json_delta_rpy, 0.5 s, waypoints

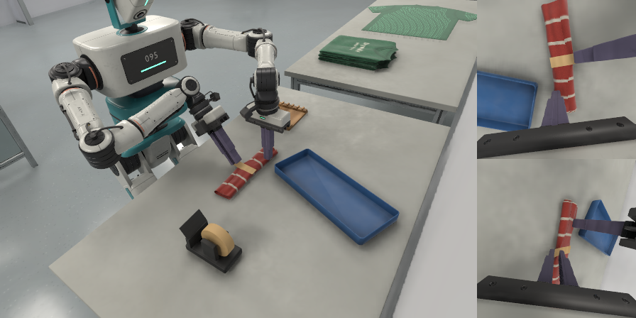R 499 -4 37, 61 6 -79, 79 8 61, 12. L 560 87 28, 0 0 -100, -99 -11 0, 0. Base. Camera 1065 -519 659, -57 53 -63, 73 68 -8

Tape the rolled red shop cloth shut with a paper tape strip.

{"right": {"position": {"x": -7.8, "y": -1.5, "z": 1.0}, "rotation": {"roll": 0.0, "pitch": 3.0, "yaw": 0.0}}, "left": {"position": {"x": 0.3, "y": 0.0, "z": -1.1}, "rotation": {"roll": 0.0, "pitch": -0.1, "yaw": 0.0}}, "base": {"forward": -0.1, "left": 0.0, "turn_left": 0.0}}
